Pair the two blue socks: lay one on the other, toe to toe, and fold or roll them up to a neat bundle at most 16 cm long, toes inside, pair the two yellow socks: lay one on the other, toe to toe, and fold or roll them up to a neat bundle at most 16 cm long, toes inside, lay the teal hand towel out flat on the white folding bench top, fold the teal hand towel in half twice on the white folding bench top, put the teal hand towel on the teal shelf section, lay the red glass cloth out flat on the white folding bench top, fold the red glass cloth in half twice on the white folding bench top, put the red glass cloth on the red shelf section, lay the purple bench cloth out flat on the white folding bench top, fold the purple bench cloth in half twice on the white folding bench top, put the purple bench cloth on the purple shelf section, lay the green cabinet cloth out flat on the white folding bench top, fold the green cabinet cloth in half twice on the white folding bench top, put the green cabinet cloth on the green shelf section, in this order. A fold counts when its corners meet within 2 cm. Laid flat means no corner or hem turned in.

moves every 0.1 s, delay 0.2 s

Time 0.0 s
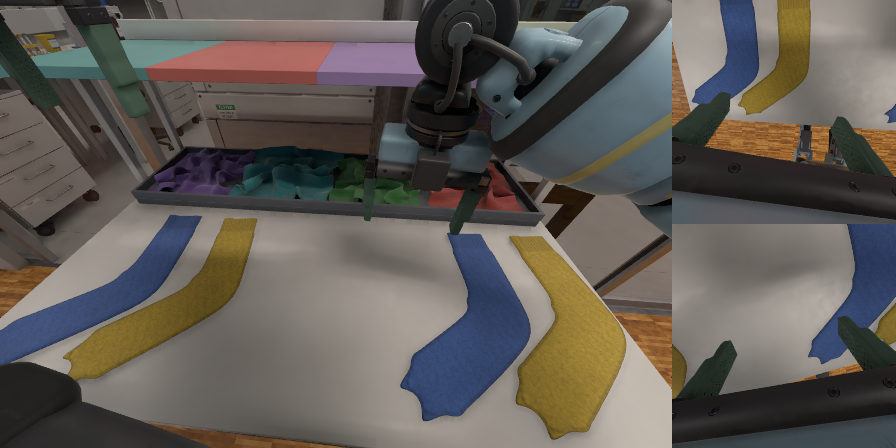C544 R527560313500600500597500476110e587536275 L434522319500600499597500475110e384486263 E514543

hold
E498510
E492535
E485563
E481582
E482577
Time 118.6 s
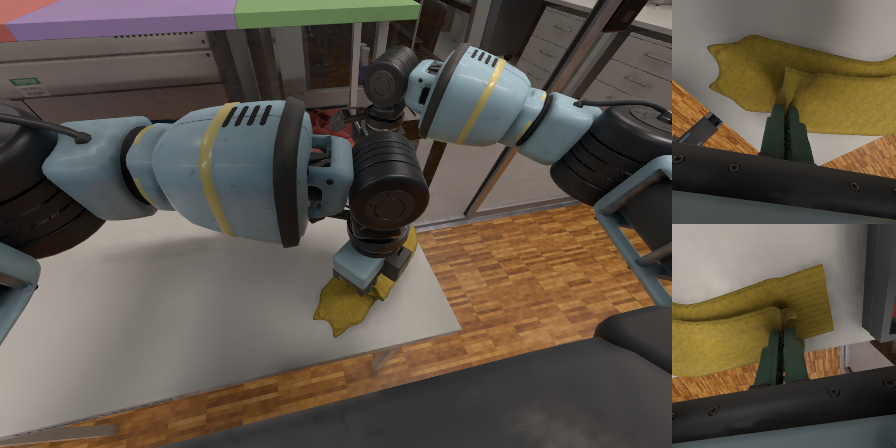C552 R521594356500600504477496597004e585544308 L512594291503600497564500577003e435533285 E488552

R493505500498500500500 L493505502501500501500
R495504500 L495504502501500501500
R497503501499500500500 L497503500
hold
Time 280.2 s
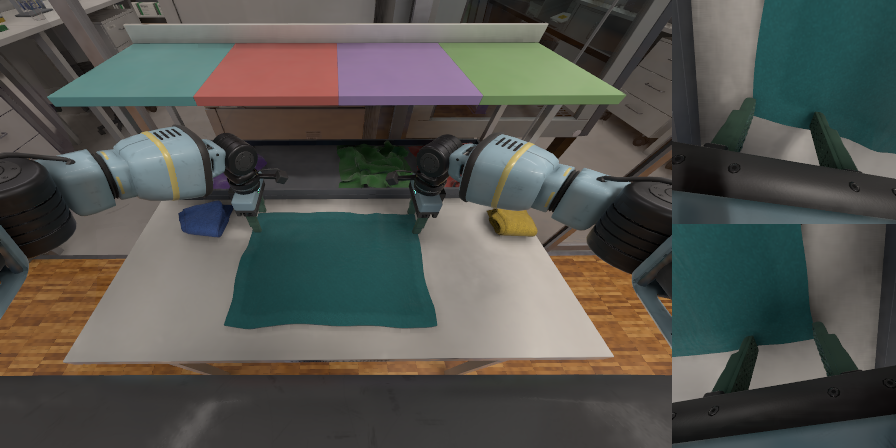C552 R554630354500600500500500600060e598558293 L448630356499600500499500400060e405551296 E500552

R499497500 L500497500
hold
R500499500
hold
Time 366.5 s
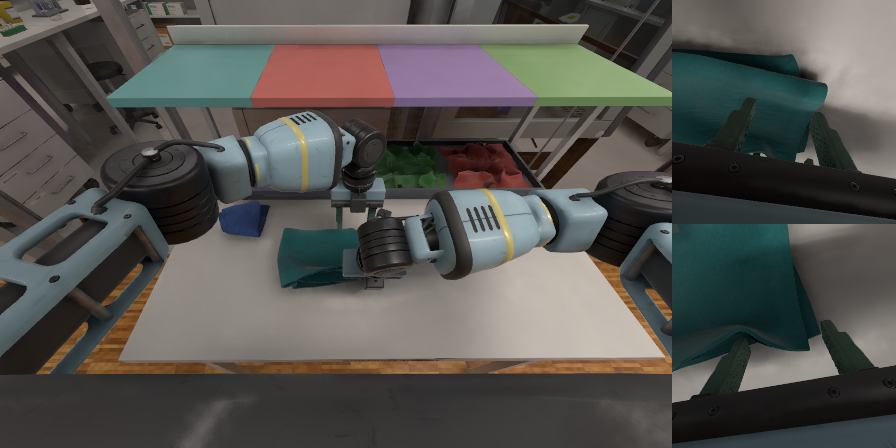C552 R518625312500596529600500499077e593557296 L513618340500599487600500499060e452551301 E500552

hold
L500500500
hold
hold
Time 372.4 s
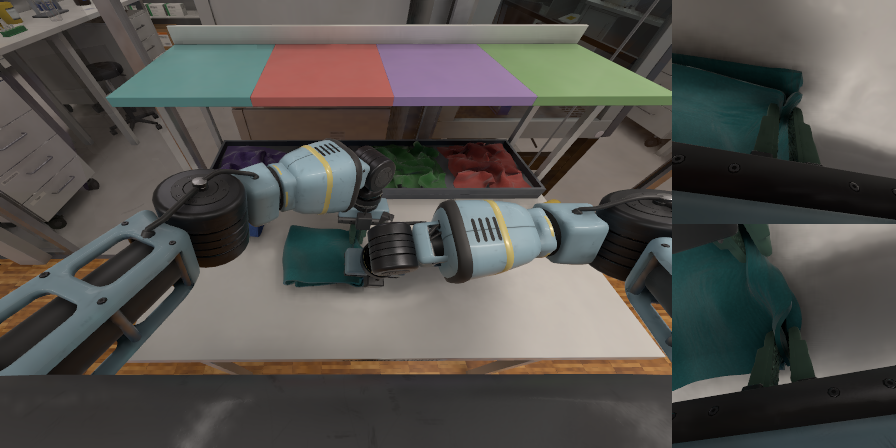C552 R516630316489594531599512500012e597562293 L513631339491599487600509499011e460558299 E500552

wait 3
R499508498 L495504501
R497504498498501498500 L494500501
R494499497498501497500 L492495501500500499500
R491493497498500497500 L490488501500500498495e482489506
R489486497499500497495 L488482501500500498495e480485506
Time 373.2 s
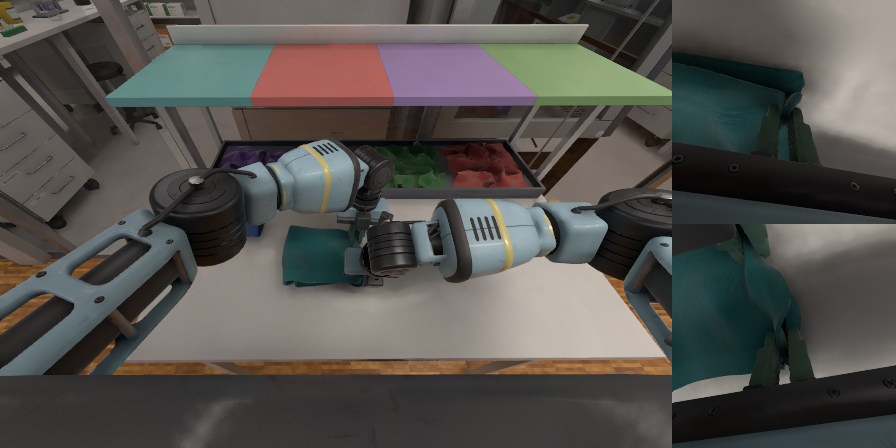C552 R515630316490595530599511500010e596561294 L512630339491599487600509499010e458558299 E500552

R488481497499500497500 L488478500500500498495e478485506
R487478497499500497500 L488476500500500498500e477485505
R487477497499500497500 L488475500500500498500
R488476498499500497500 L488475499500500497500
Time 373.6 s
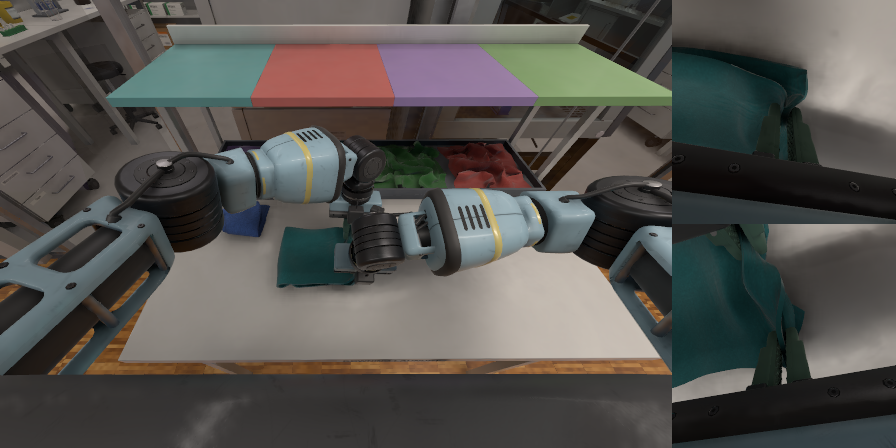C552 R511624315494595530600507499007e590558296 L508624338494599487600506499009e450553301 E500552

R489479498499500497500 L489477499500500497500
R489481498499500497500e484485506 L490480500500500498500
R491484498499500497500 L492482500500500498500
R494488498 L493486501
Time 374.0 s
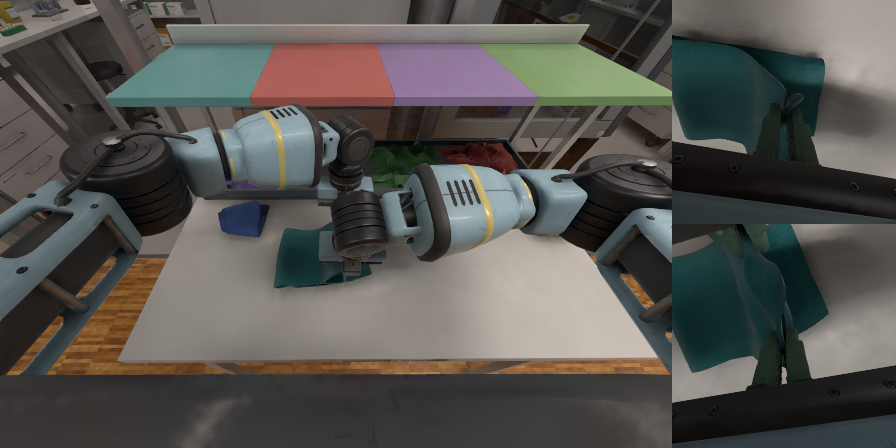C552 R506614314498596529600502499007e584553299 L503613338498599487600502499009e441547303 E500552

R496493499499500499500 L496491501
R498497499 L498496501
L499498501
hold
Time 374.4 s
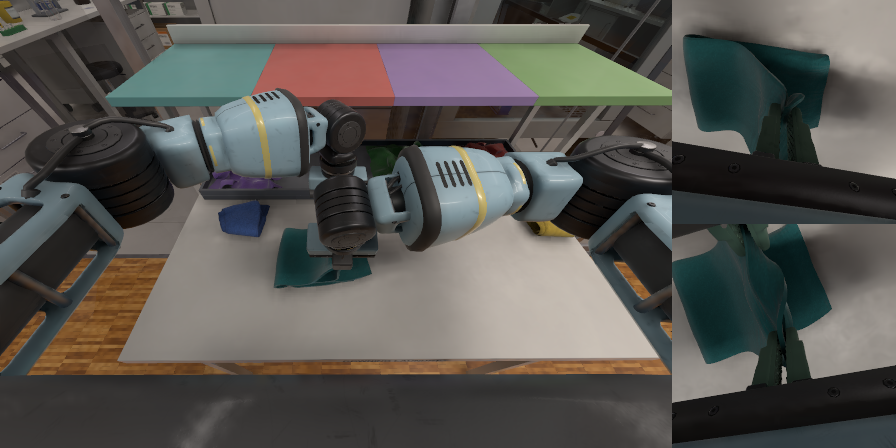C552 R503608314501596528600499499007e579548301 L501608337499599487600501499009e437545303 E500552

L500499501500500499500
hold
L499499501
R498498499 L498496501
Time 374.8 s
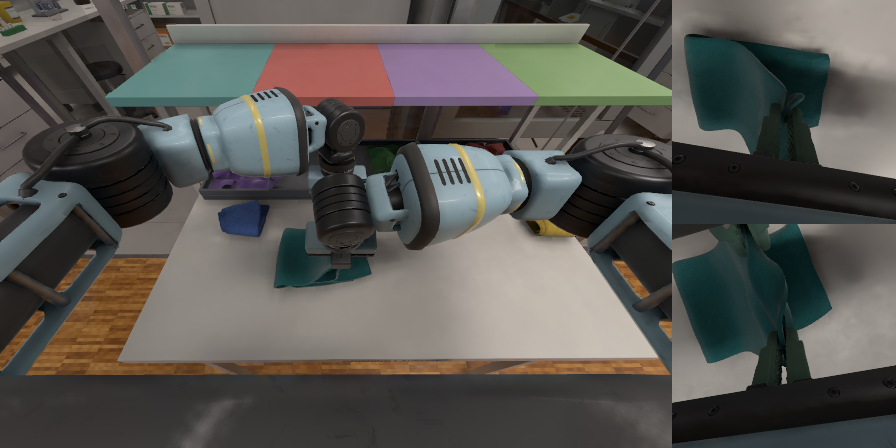C552 R503608314501596528600499499007e579548301 L501607337499599486600500499009e437544303 E500552

R495495498 L495492500
R492489496 L491486499
R489483496 L488482498
R485477495 L485477498e483484499
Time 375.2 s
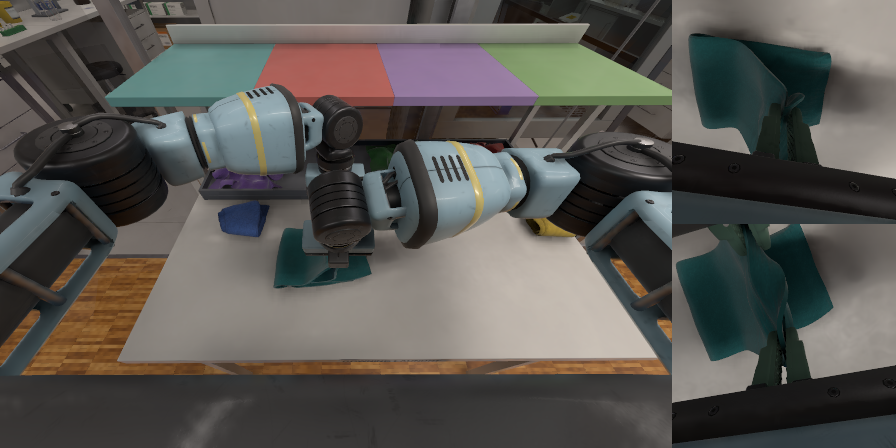C552 R501606313501596528600499499007e578548301 L499605337499599486600500499009e435544303 E500552

R482474495500499500500 L483472498
R482471495 L482469498
R482469494e482480501 L481467498
R483469495 L482466498500500499500
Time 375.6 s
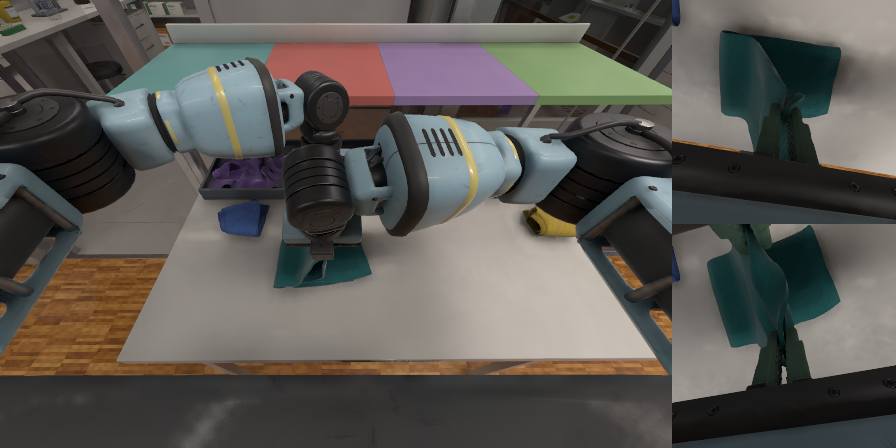C552 R495595312501596529600499500007e572543302 L493595335500599487600500499009e429538302 E500552

R483468495 L483466498
R486470496 L486468499
R489471497 L489469500
R492472498 L492470501e496482496
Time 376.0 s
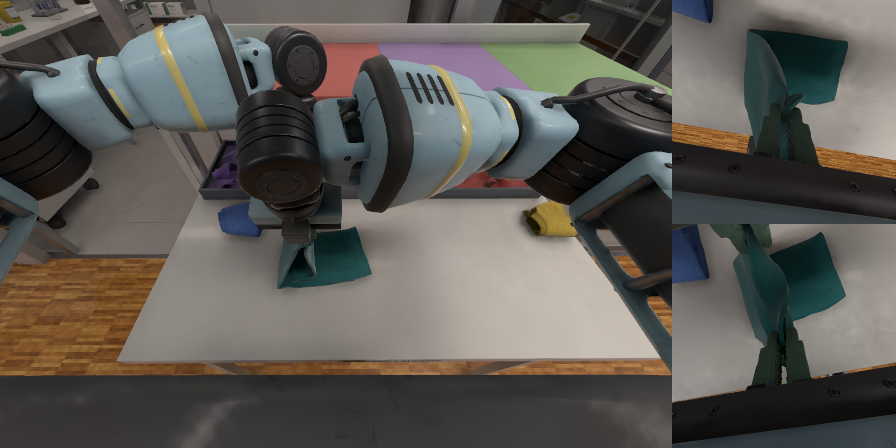C552 R488582310501596529600499500007e565535302 L486582334501599486600499499009e421532300 E500552

R494471499 L494469502
R495470499e494478496 L494467502
R495469499e496469493 L494466502
R495466498e495469492 L494464502
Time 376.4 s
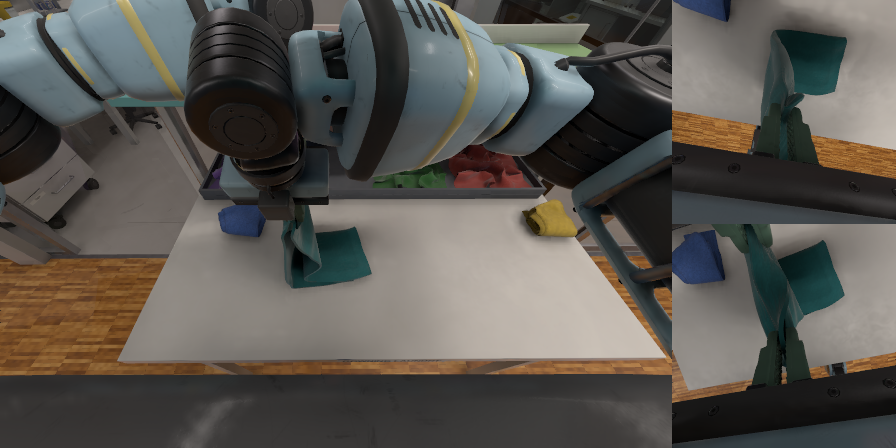C552 R484569310501596529600500500007e560528301 L483569334500599486600499499009e419525299 E500551

R495464498e494476493 L495461502e501486497
R496467498e492489496 L495466501
R495464499 L495463503
R496463499 L496462502e505460485
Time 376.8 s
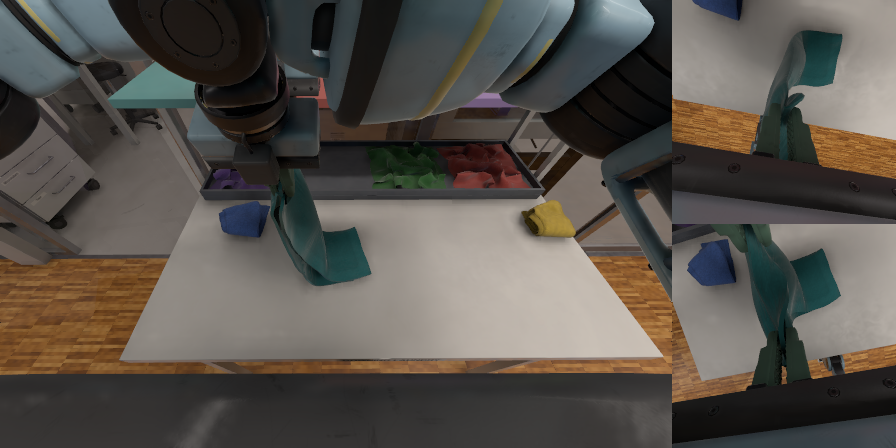C552 R482556310501596529600499499007e558518299 L481556335501599486600499499009e419520298 E500552

R497466499 L496464501e506461485
R497467498 L495463501e506472488
R496468499 L495466502e507476489
R497474500 L495472502e508481490
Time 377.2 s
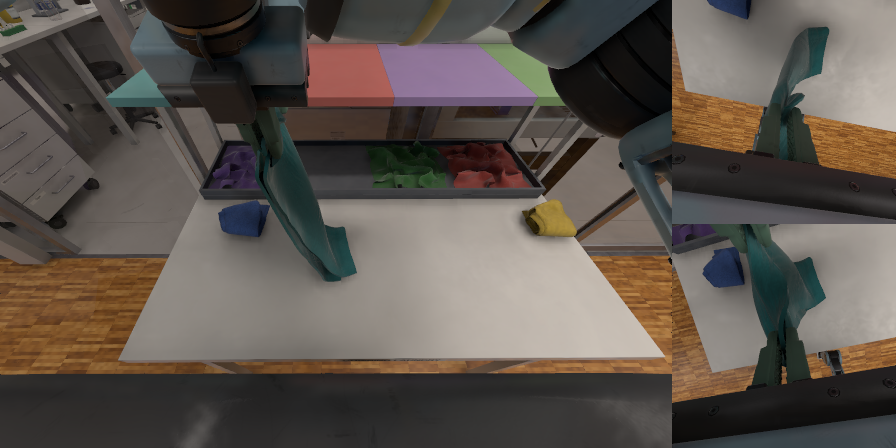C552 R481541310501596529600499500007e554512296 L479540335500599486600499499009e422508294 E500552

R498475499 L497473501
R498479498 L498477501
R499481499 L498480501
R499488499 L498487501
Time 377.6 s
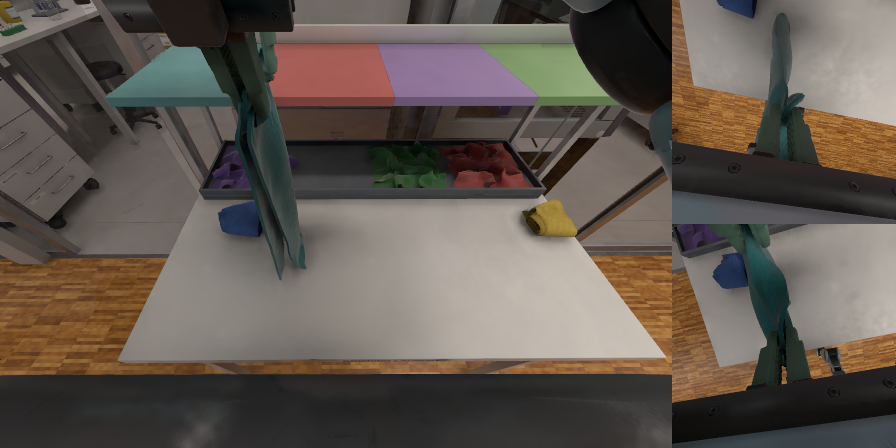C552 R480529310501596529600499500007e551505293 L478528334501599486600499499009e425499290 E500552

R499493499 L499491501
R500496499
Re499503501
hold
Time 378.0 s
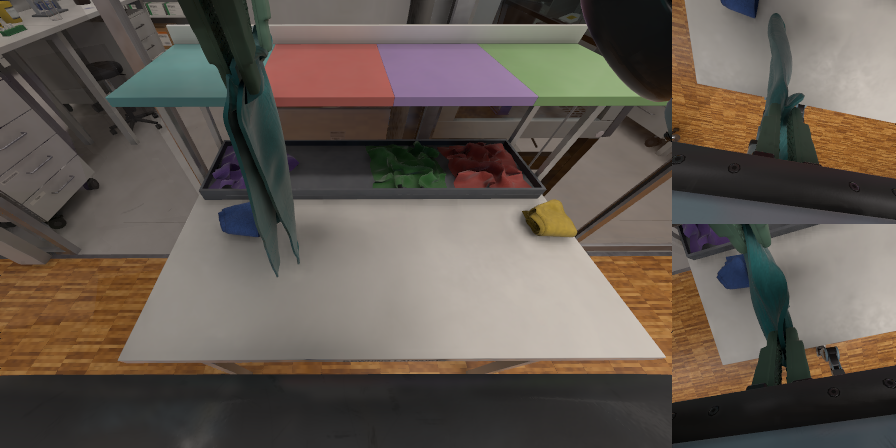C552 R479524310501596529600499500007e550502291 L477524334500599486600499499009e428497289 E500552

hold
R500500500500500500500 L499498502
hold
hold
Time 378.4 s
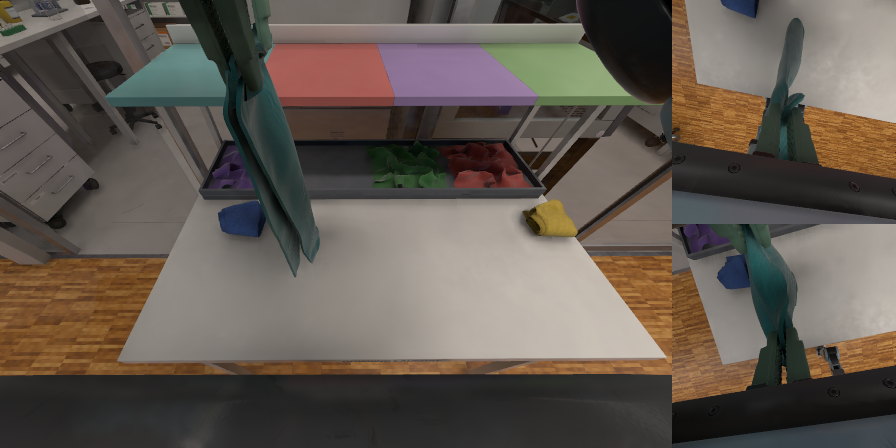C552 R479524310501596529600500500007e549502291 L477523334500599486600499499009e428497289 E500552

hold
hold
hold
hold
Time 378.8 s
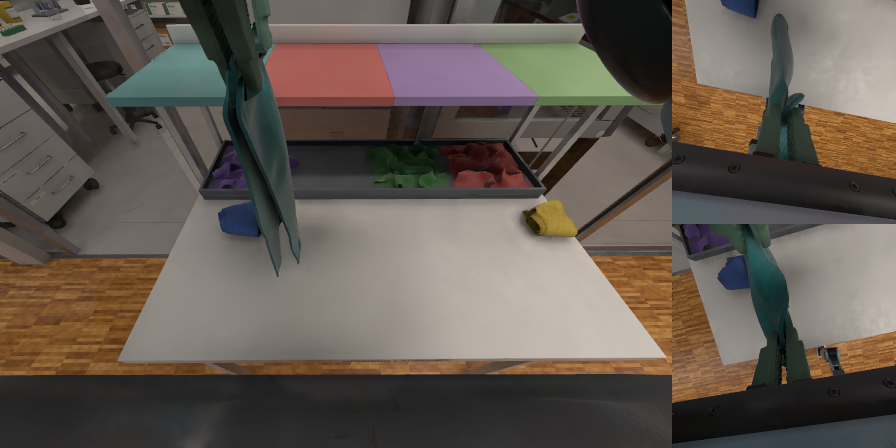C552 R479524310500596529600500500007e549502291 L477523334500599486600499499009e428497289 E500552

hold
hold
hold
hold
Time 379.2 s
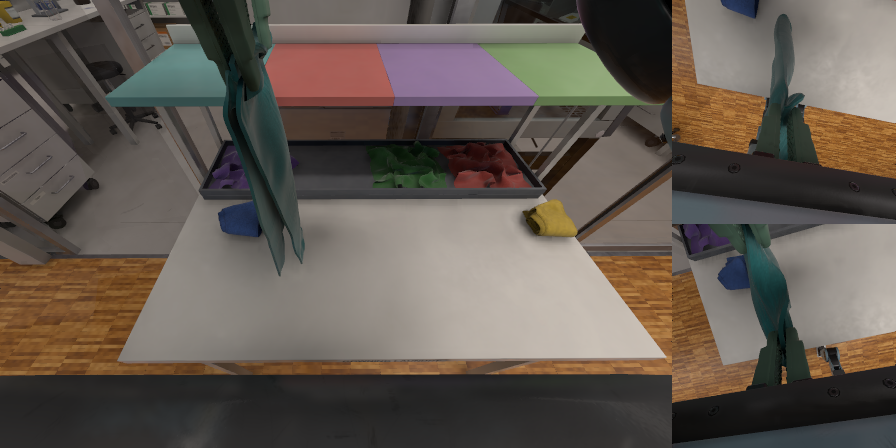C552 R479524310500596529600500500007e549502291 L477523334500599486600499499009e428497289 E500552

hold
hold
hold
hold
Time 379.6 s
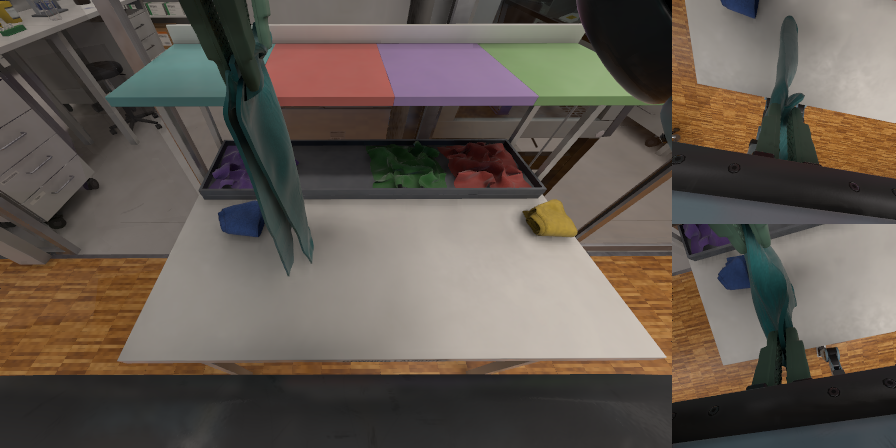C552 R479524310500596529600500500007e549502291 L477523334500599486600499499009e428497289 E500552

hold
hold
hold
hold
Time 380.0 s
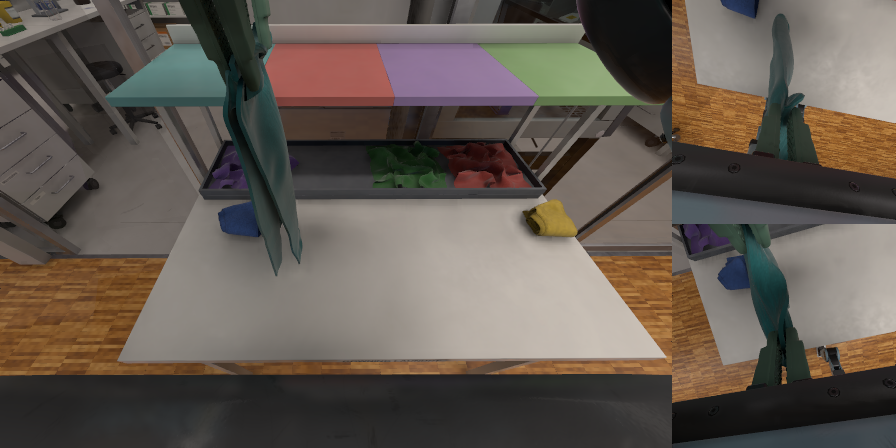C552 R479524310500596529600500500007e549502291 L477523334500599486600499499009e428497289 E500552

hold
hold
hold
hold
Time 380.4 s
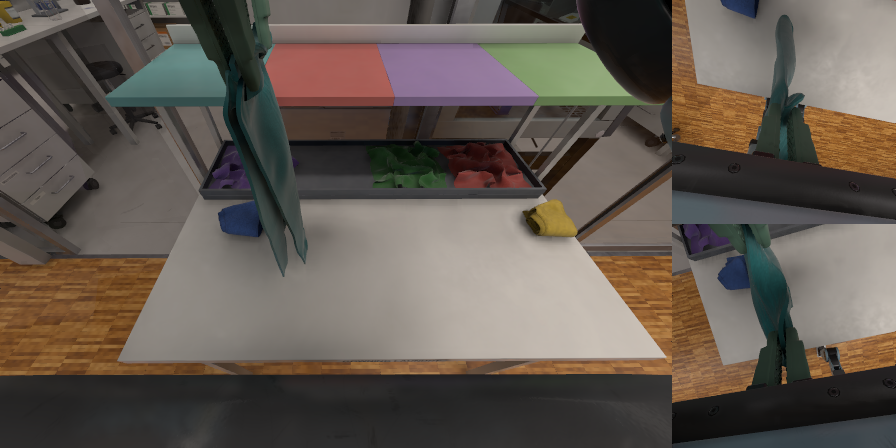C552 R479524310500596529600500500007e549502291 L477523334500599486600499499009e428497289 E500552

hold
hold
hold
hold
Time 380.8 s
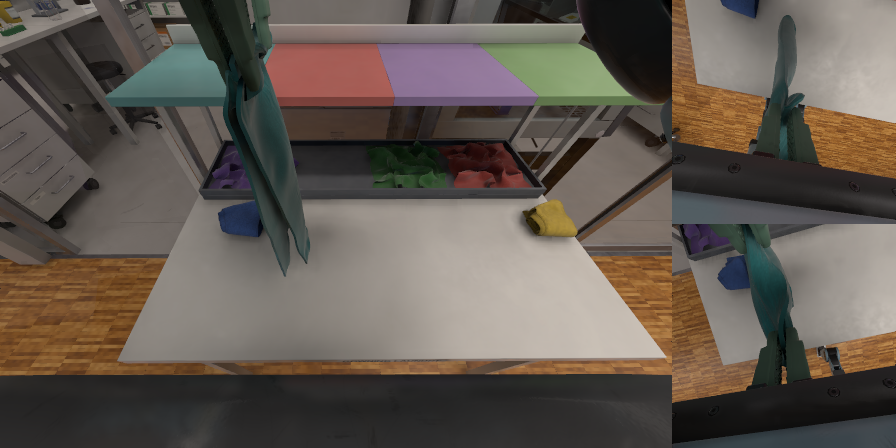C552 R479524310500596529600500500007e549502291 L477523334500599486600499499009e428497289 E500552

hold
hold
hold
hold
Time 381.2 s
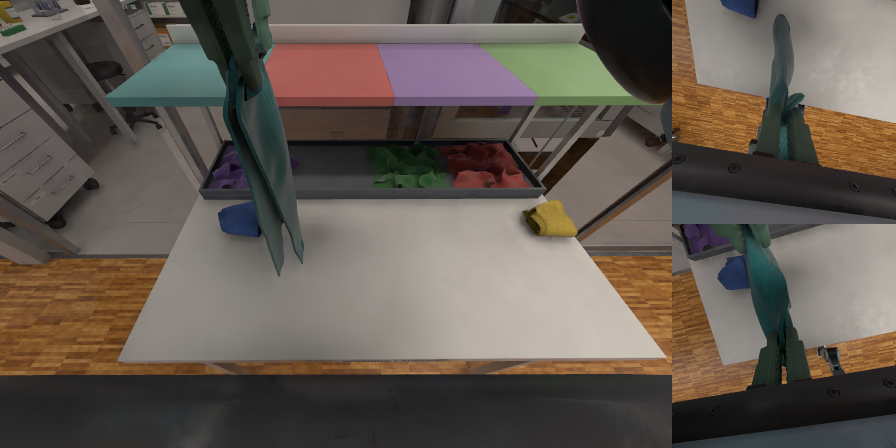C552 R479524310500596529600500500007e549502291 L477523334500599486600499499009e428497289 E500552

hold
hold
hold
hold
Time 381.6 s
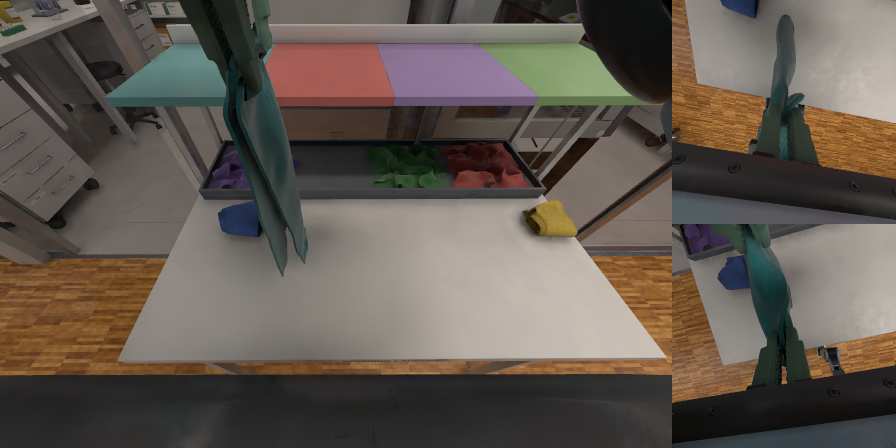C552 R479524310500596529600500500007e549502291 L477523334500599486600499499009e428497289 E500552

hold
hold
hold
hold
